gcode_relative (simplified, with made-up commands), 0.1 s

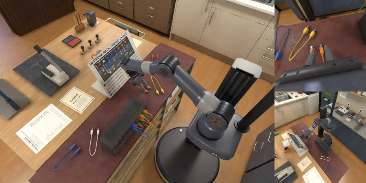R 10 -497 930, -11 60 -79, 98 18 0, 28. Base. Camera 697 -90 2005, -47 -33 -82, -57 82 0

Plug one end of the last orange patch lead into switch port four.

G91 G1 X-0.3 Y0.1 Z-2.2
